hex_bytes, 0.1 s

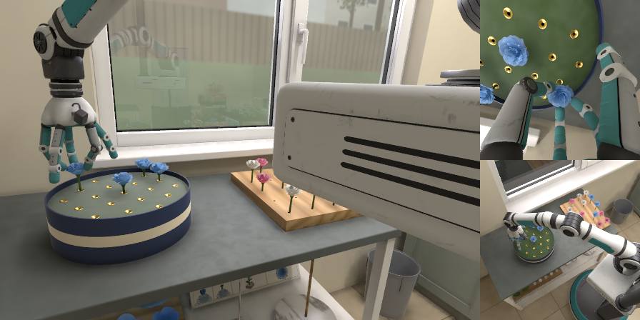R -366 195 609, 0 100 1, -98 0 22, 38, tips 0 -26 147, 90 -29 145, 16 23 147, -16 22 147, -89 -29 145. Base. Camera 347, 1 28 96, 100 -3 0

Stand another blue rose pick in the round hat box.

7FD80180D800800800DA4800800800800800800800800800800800800800800800800800800
